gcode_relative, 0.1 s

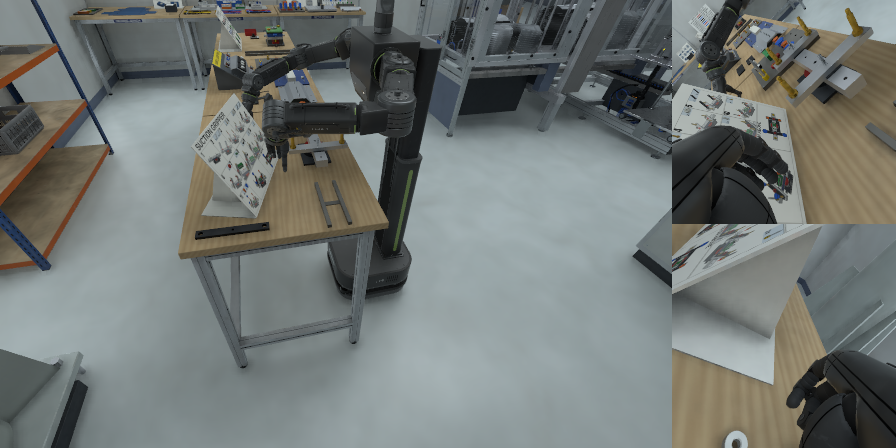R 576 -171 954, 0 1 -100, 66 75 0, 25, tips 13 12 91, 14 62 91, 5 37 63, -8 33 56, -18 33 50. L 469 356 1091, 0 0 -100, 1 100 0, 64, tips 12 -1 105, 17 -77 105, 4 -77 105, -11 -78 102, -23 -79 90. Base. Camera 523 1197 1595, -19 -71 -67, -97 24 2

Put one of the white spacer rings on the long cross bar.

T1 G91 G1 X0.5 Y0.7 Z-0.3 A0.0 B0.0 C0.0 S22.4
T1 M100 (thumb) 0.0 1.6 -0.4
